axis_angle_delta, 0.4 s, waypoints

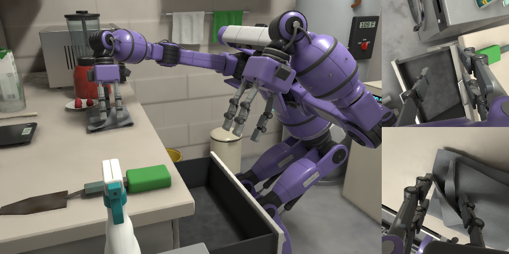R 772 57 970, 3 28 -96, 13 -95 -27, 56. L 484 522 1047, 45 13 -88, 89 -3 45, 56. Camera 805 1123 1327, -28 -88 -38, -95 30 -2

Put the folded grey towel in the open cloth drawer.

right position: 0.0 0.0 4.9; rotation: 0.40 0.11 0.91 0.1; gripper: 5.6
left position: 0.0 0.0 0.0
